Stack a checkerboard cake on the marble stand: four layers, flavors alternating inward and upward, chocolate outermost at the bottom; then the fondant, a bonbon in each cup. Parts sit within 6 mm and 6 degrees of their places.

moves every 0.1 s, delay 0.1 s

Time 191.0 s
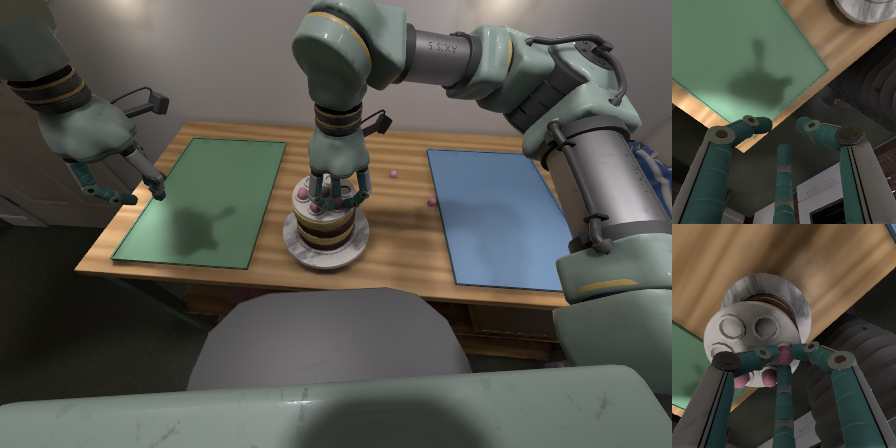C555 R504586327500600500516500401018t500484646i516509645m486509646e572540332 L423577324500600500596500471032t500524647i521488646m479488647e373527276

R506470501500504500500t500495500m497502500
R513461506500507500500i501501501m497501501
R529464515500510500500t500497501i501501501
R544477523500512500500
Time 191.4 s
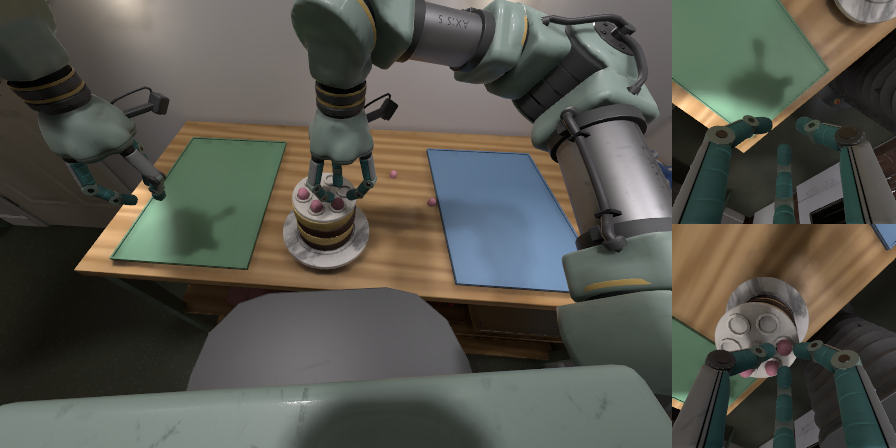C555 R505578328500600500512500401026t500479646i518511646m482511646e574534331 L423577324500600500596500471032t500524647i521488646m479488647e373527275

R555496529500514500500
R559509531500515500500
R559519532500516500500
R558524531500516500500
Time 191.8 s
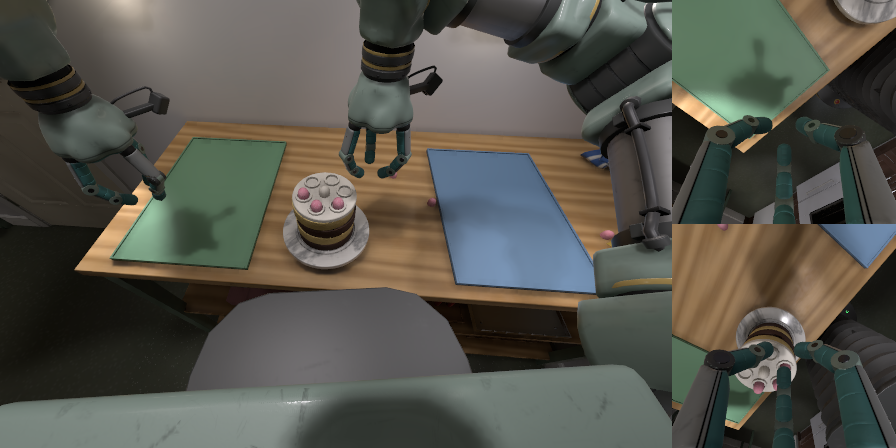C555 R523575338500600500495500400028t500478647i519511646m481511647e592532325 L423577324500600500596500471032t500524647i521488646m479488647e372527276

R557527531500516500500
R556527530500516500500
R556528530500516500500
R555529528500516499500
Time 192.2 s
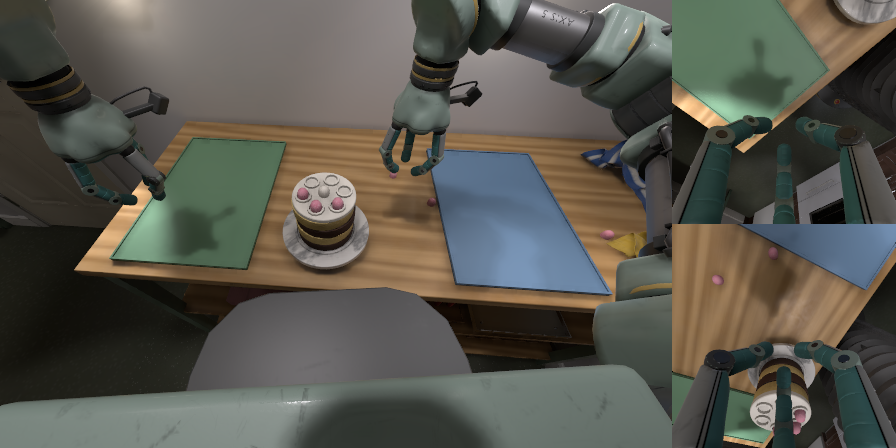C555 R541583349500600499477499403028t500478647i519511646m481511647e605539319 L423577324500600500596500471032t500524647i521488646m479488647e372527275

R554533527501516499500e527525485
R551538525501516499500
R544545522501515500500
R536550518500514500500
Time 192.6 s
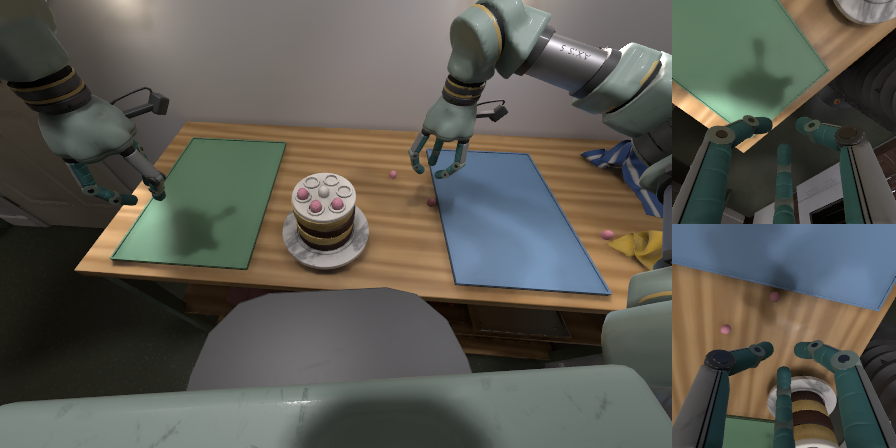C555 R556593357500600500462500408028t500478647i519511646m481511647e612545316 L423577324500600500596500471032t500524647i521488646m479488647e372527275

R525550513500513500500
R516545508501511500500
R508534503501508500500
R503523500m499501500
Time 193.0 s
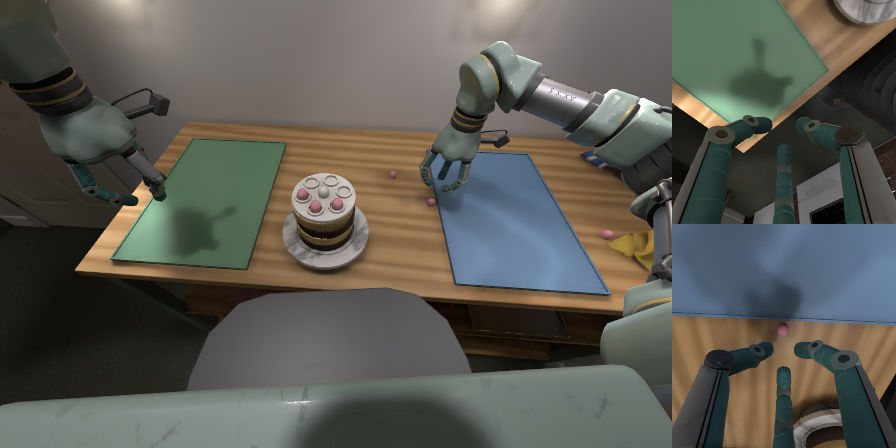C555 R566610363500600499448499415028t500478647i519511646m481511647e616555313 L423577324500600500596500471032t500524647i521488646m479488647e372527275

R501511499
hold
R500500499
hold
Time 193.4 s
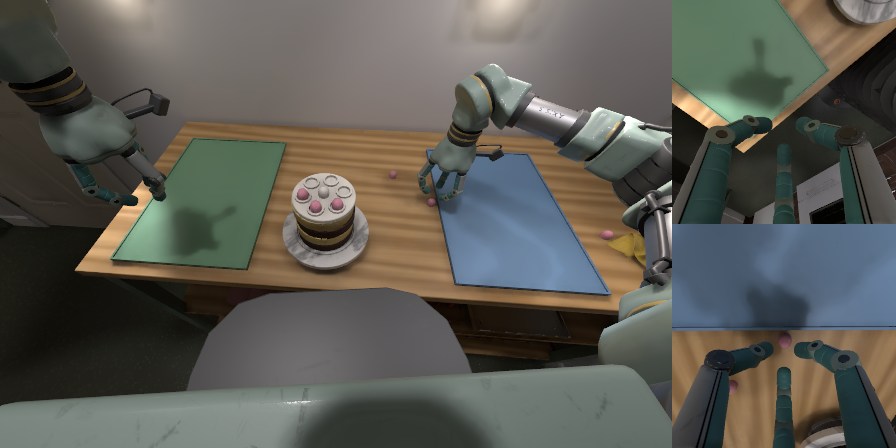C555 R567616363500600500445500417029t500477647i519511646m480511647e616559313 L423577323500600500596500471032t500524647i521488646m479488647e372527275

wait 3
R499499499
hold
hold
R500504499t500497500i503502500m498501500
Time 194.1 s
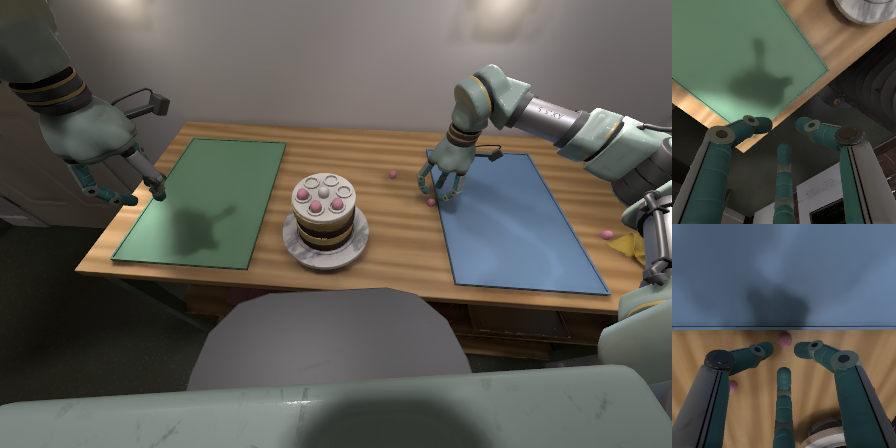C555 R567616363500600500445500417029t500477647i519511646m480511647e616559313 L423577324500600500596500471032t500524647i521488646m479488647e372527275

R500511499
R500519499
R500524499
R500521499
